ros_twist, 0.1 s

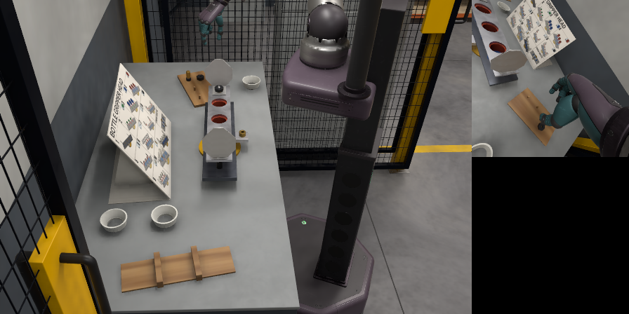R 534 -248 246, 0 0 -100, 49 87 0, 34, tips 15 13 124, 15 80 125, 6 44 74, -10 40 66, -21 39 60. Base. Camera -146 1282 1033, 27 -72 -63, -93 -36 0

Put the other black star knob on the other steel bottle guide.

twist: {linear: {x: 0.034, y: -0.044, z: -0.054}, angular: {x: 0.02, y: 0.03, z: -0.70}}
gripper: {position: 0.034}
thumb: {thumb_x: 0.000, thumb_y: 0.000, thumb_z: 0.000}
index: {index_x: 0.000, index_y: 0.000, index_z: 0.000}
middle: {middle_x: 0.000, middle_y: 0.000, middle_z: 0.000}
ring: {ring_x: 0.000, ring_y: 0.000, ring_z: 0.000}
little: {little_x: 0.000, little_y: 0.000, little_z: 0.000}
cmd_vel: {linear: {x: 0.000, y: 0.000}, angular: {z: 0.00}}
